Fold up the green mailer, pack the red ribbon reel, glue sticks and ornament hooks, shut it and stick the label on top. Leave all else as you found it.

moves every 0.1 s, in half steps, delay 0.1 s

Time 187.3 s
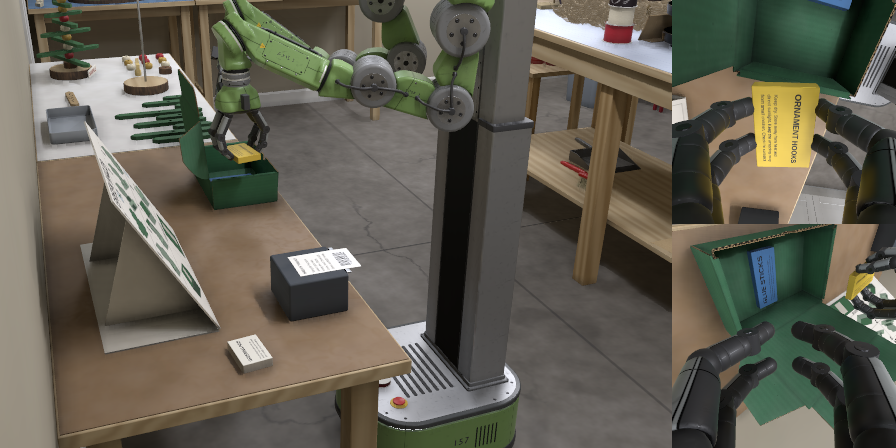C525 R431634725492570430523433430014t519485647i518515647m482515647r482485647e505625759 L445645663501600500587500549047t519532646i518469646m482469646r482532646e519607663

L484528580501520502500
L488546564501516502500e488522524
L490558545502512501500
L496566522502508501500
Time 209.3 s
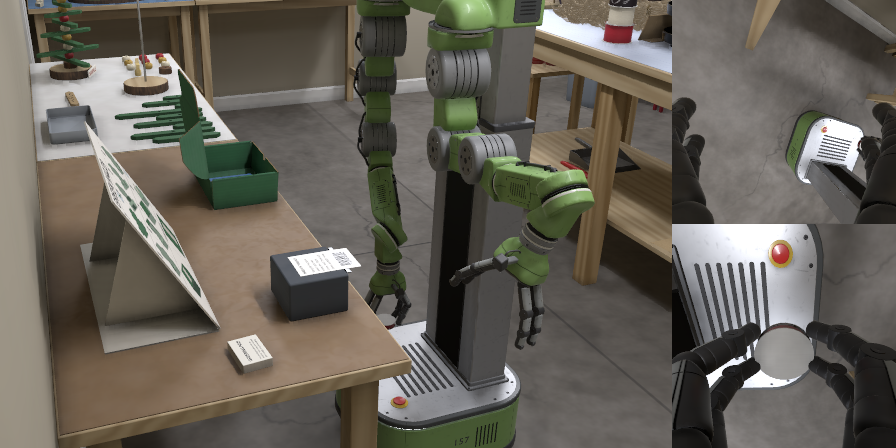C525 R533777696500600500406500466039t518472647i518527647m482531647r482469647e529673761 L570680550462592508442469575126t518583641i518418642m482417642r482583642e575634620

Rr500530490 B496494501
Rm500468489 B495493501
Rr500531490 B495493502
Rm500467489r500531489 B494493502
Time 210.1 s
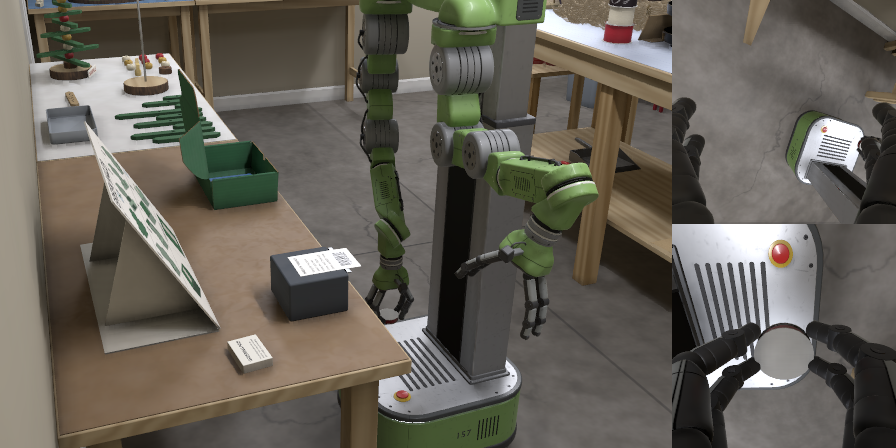C525 R536776702500600500406500465039t518472647i518527647m482530647r482469647e531673768 L573680557462592507441470575126t518583641i518418642m482417642r482583642e578634627

Rm500465487 B494492502
Rr500534488 B494493502
Rr500534487 B495493502
Rm500464487r500535487 B495493501
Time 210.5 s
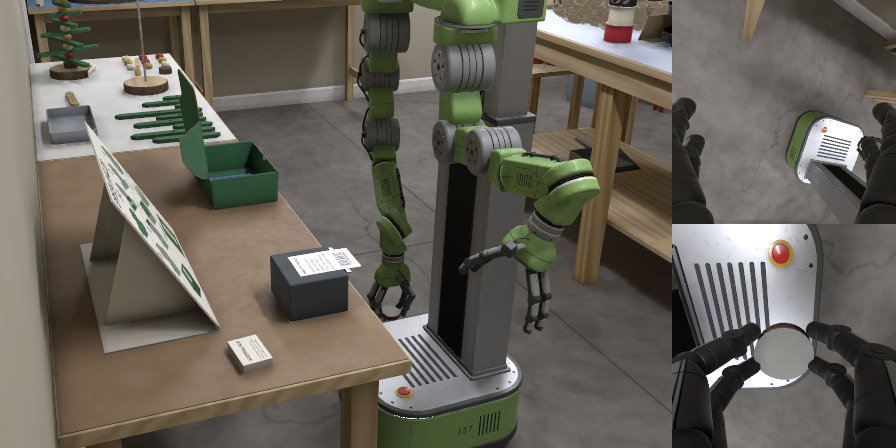C525 R537776707500600500407500464039t518472647i518527647m482530647r482469647e532673772 L576680562462592507440470574126t518583641i518418642m482417642r482583642e580634631

Rm500464486 B496494501
Rr500536486 B496496501
Rm500463486 B497497501
Rr500537486 B498497501
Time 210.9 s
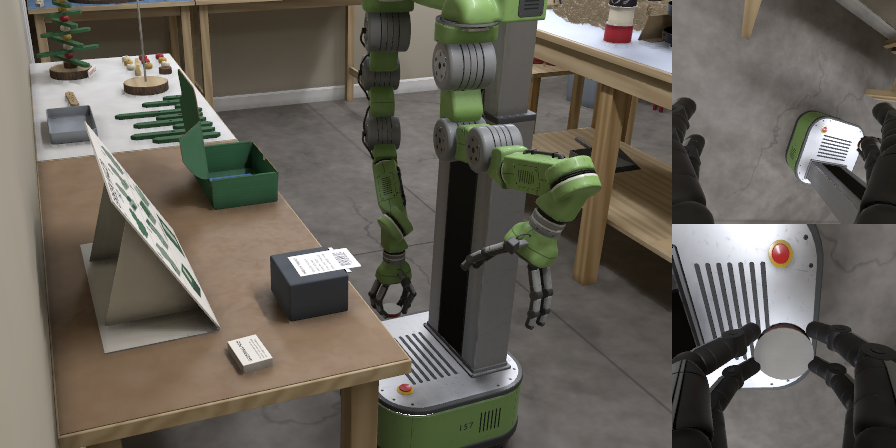C525 R538776710500600500407500464039t518472647i518527647m482530647r482469647e533673775 L577680565462592507440470574126t518583641i518418642m482417642r482583642e581634634

Rm500463485
Rm500462485r500538485
B499499500
hold
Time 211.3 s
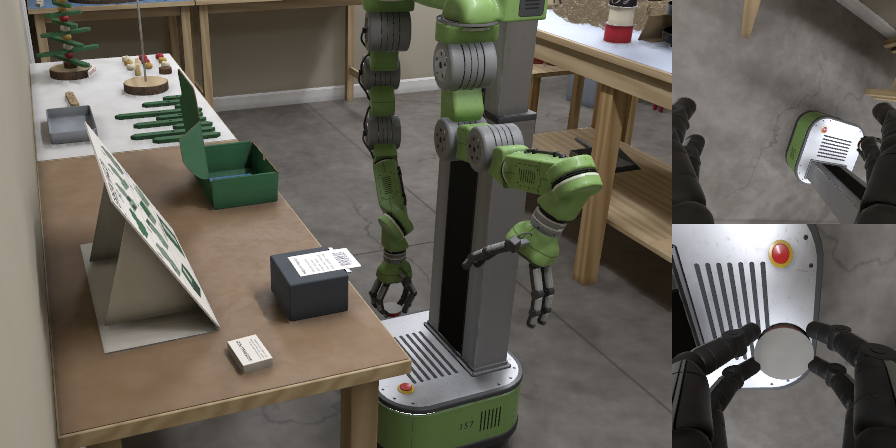C525 R539776710500600500407500464039t518472647i518527647m482530647r482469647e533673776 L578680566462592507440470574126t518583641i518418642m482417642r482583642e581634635

Rm500462484r500539484 B498497501
B496496501
Rm500461484 B495495501
B495494501
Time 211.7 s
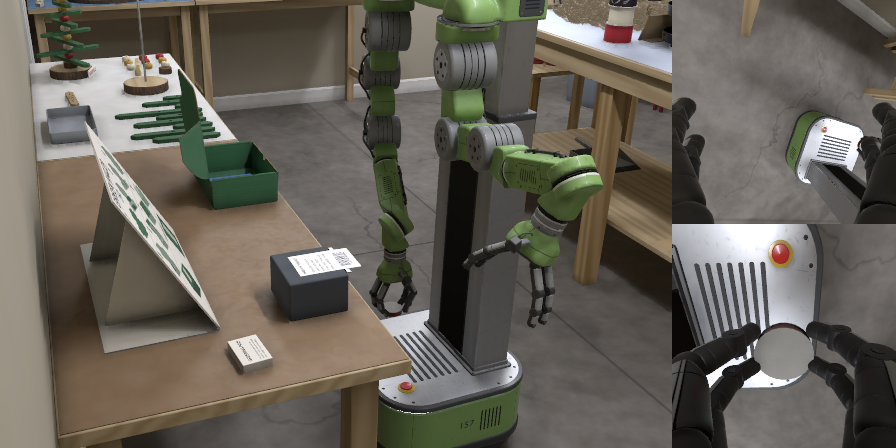C525 R539777712500600500407500463039t518472647i518527647m482530647r482469647e533673777 L578680567462592507440469574126t518583641i518418642m482417642r482583642e582634637

B495493502
B495493502
B494492502
B494492502
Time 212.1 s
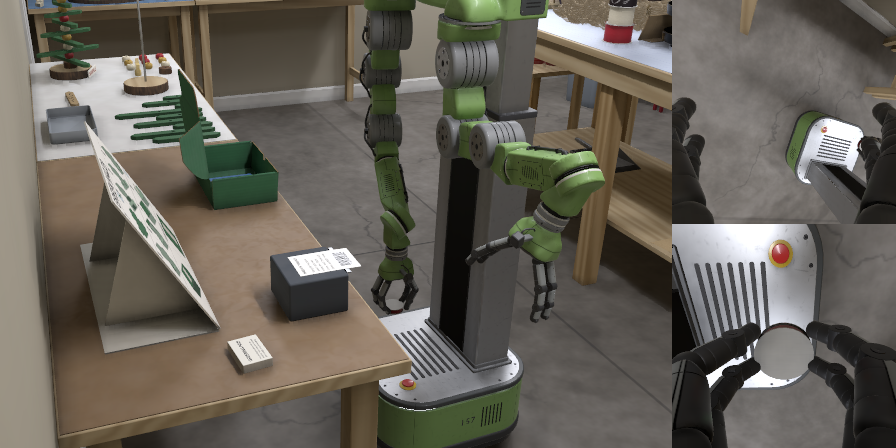C525 R540776715500600500407500463039t518472647i518527647m482530647r482469647e534673781 L580680571462592507439470574126t518583641i518418642m482417642r482583642e584634640

B494492502
B494492502
B494492502
B494493502
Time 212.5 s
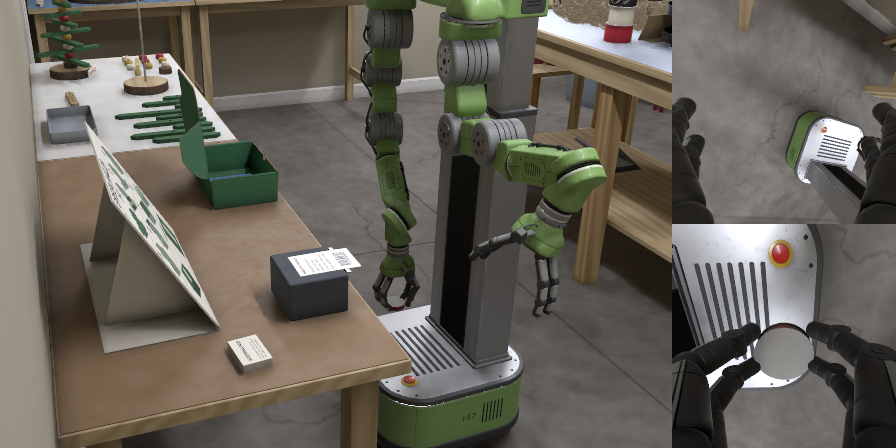C525 R542776719500600500407500462039t518472647i518527647m482530647r482469647e535673785 L582680575462592506439470573126t518583641i518418642m482417642r482583642e585634644

B495493501
B495494501
B496495501
B497496501
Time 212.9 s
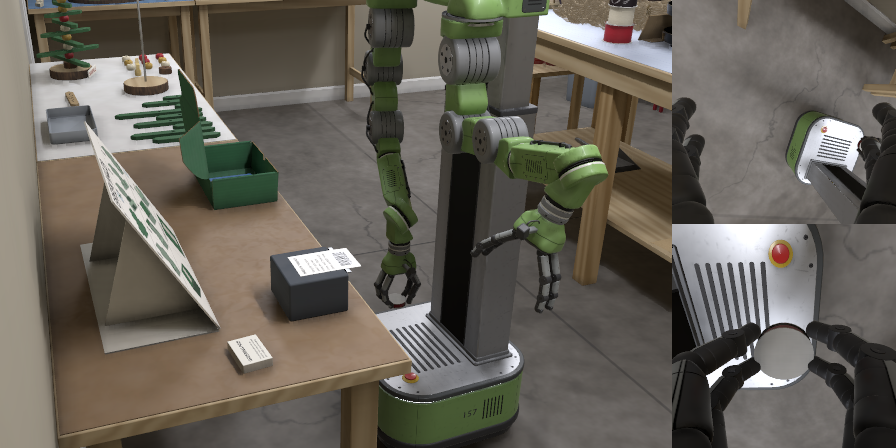C525 R543776723500600500408500462039t518472647i518527647m482530647r482469647e536673788 L584680579462592506439470573126t518583641i518418642m482417642r482583642e587634648

B498497501
hold
B499499500
B497497501
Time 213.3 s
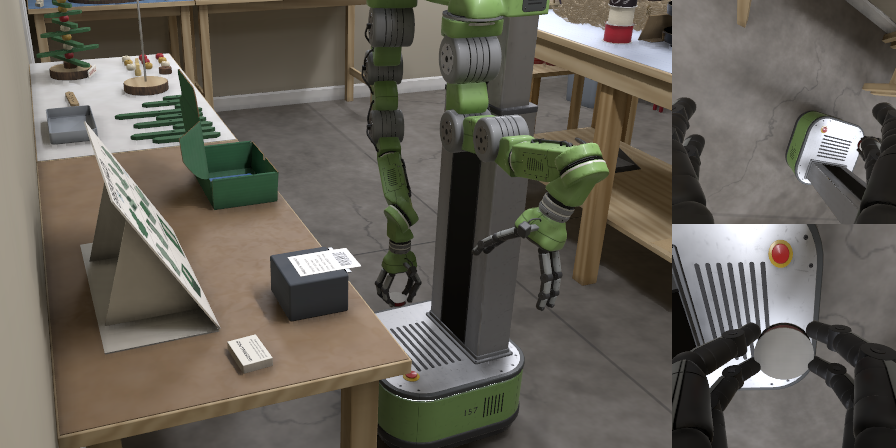C525 R543776724500600500408500462039t518472647i518527647m482530647r482469647e536673790 L585680580461592506439470573126t518583641i518418642m482417642r482583642e587634650

B495494502
hold
hold
hold
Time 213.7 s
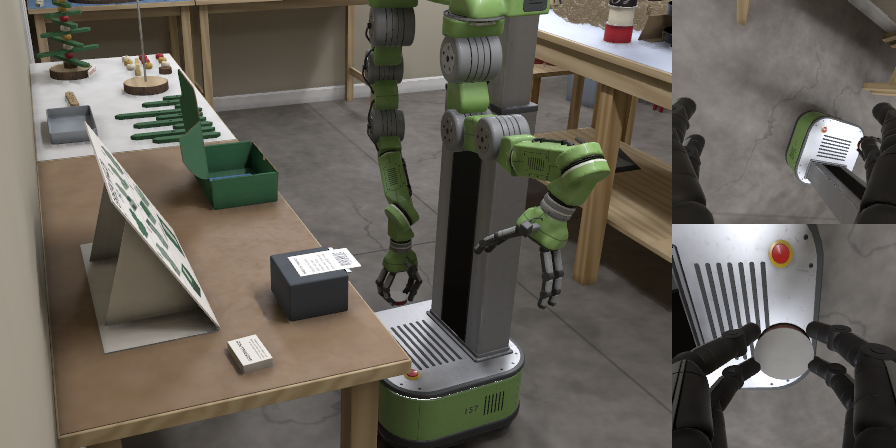C525 R544776726500600500408500461039t518472647i518527647m482530647r482469647e536673792 L586680583461592506438470573126t518583641i518418642m482417642r482583642e588634652

hold
hold
hold
hold
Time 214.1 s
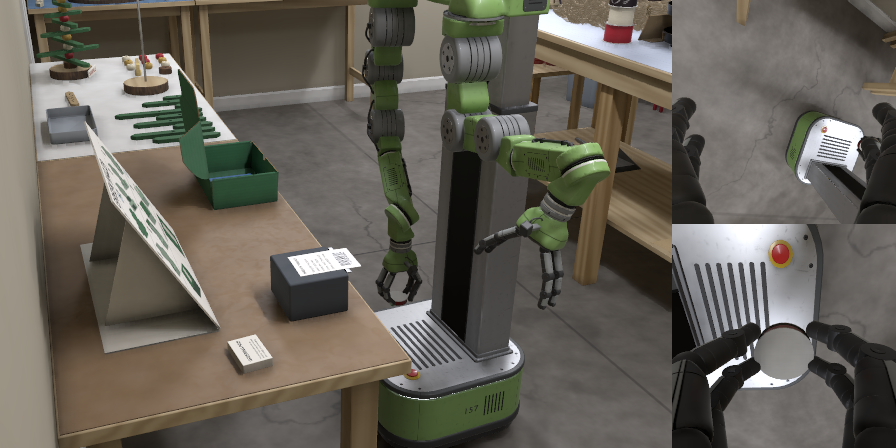C525 R544777726500600500408500461039t518472647i518527647m482530647r482469647e536673792 L586680582462592506438469572126t518583641i518418642m482417642r482583642e588634652

hold
hold
hold
R509476460501494498500
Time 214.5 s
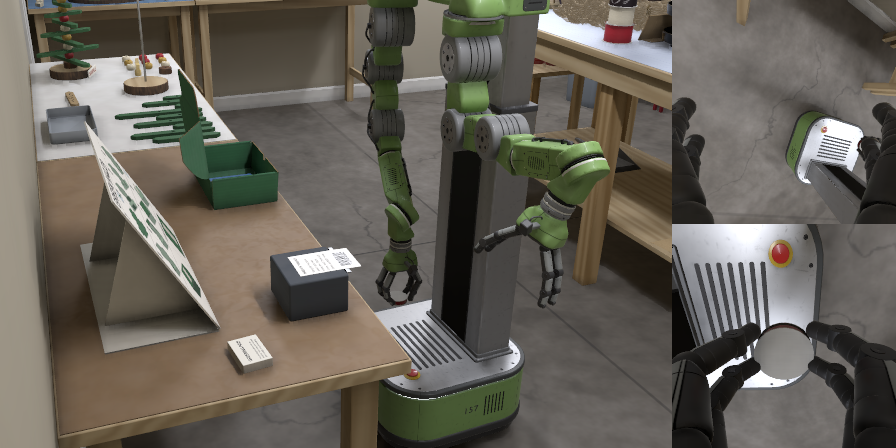C525 R544776726500600500408500461039t518472647i518527647m482530647r482469647e536673792 L586680582462592506438470573126t518583641i518418642m482417642r482583642e588634652

R518452420505488494500
R522438404505486494500
R520434411505486494500
R515428410505484494500
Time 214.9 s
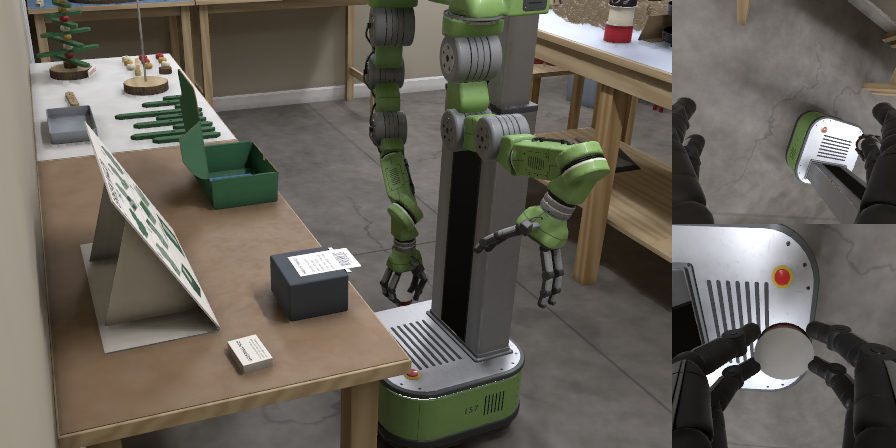C525 R547768712503600502411504455039t518472647i518527647m482530647r482469647e538672780 L586680582462592506438470573126t518583641i518418642m482417642r482583642e588634652

R511422411505484494500
R507414417503484495500
R500410423503484495500
R496404428503484495500
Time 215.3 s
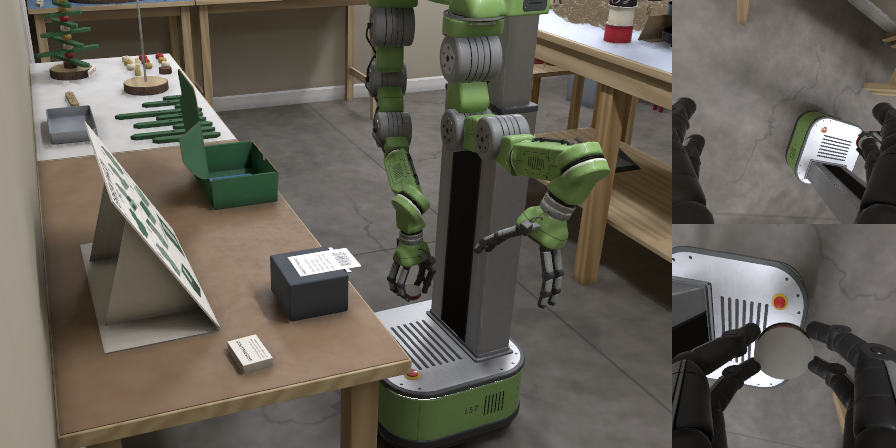C525 R549751693506600505417508445039t518472647i518527647m482530647r482469647e539667764 L586680582462592506438470573126t518583641i518418642m482417642r482583642e588634652

R490400432501486496500
R481400437501486498500
R474400441499486498500
R468398447499486498500
